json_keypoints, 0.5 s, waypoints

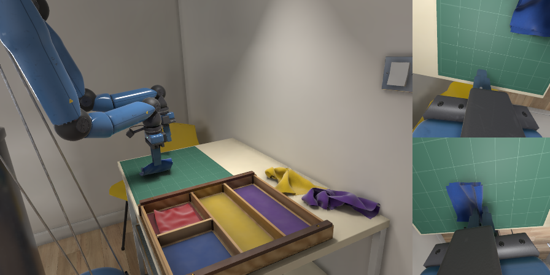R 414 24 864, 0 4 -100, 6 -100 -4, 10. L 528 231 881, 8 -16 -98, -100 1 -8, 0. Base. Camera 195 -1021 1286, 37 88 -31, 91 -41 -7
{"right": {"points": [414.1, 19.6, 983.5, 412.9, 39.1, 864.2, 414.6, 9.4, 863.0]}, "left": {"points": [518.5, 250.4, 998.6, 518.4, 231.1, 879.8, 538.3, 231.0, 881.4]}, "base": [0.0, 0.0, 0.000]}

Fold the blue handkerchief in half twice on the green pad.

{"right": {"points": [414.7, 18.3, 981.5, 413.2, 36.9, 862.2, 414.4, 11.7, 861.0]}, "left": {"points": [518.2, 250.6, 998.5, 518.1, 231.0, 879.7, 538.0, 230.9, 881.4]}, "base": [-0.1, -0.5, 0.000]}
